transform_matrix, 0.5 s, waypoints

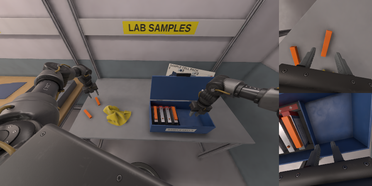R 582 -202 972, 0 0 -100, 34 -94 0, 31. L 509 649 897, 0 0 -100, 83 -56 0, 56. Base. Head 22 47. Camera 123 30 1560, 63 25 -73, 37 -93 0
right matrix: 0.940 0.341 0.000 0.582 0.341 -0.940 0.004 -0.202 0.001 -0.004 -1.000 0.972; gripper: 0.031
left matrix: 0.563 0.826 0.004 0.509 0.826 -0.563 0.002 0.649 0.004 0.002 -1.000 0.897; gripper: 0.056
base: 0.000 0.000 0.000
head: 0.382 0.819

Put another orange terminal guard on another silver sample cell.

right matrix: 0.940 0.341 -0.001 0.583 0.341 -0.940 0.004 -0.202 0.000 -0.004 -1.000 0.971
left matrix: 0.558 0.830 0.001 0.513 0.830 -0.558 0.002 0.646 0.002 0.000 -1.000 0.816; gripper: 0.042
